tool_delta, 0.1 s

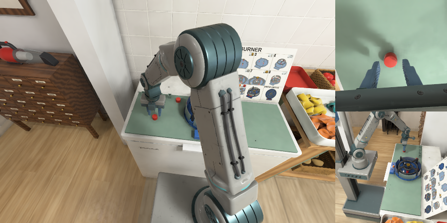R -68 604 468, 0 100 0, 99 0 -13, 43. Base. Camera 661, 0 78 62, 100 0 0

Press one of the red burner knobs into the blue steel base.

R499499516500500500500
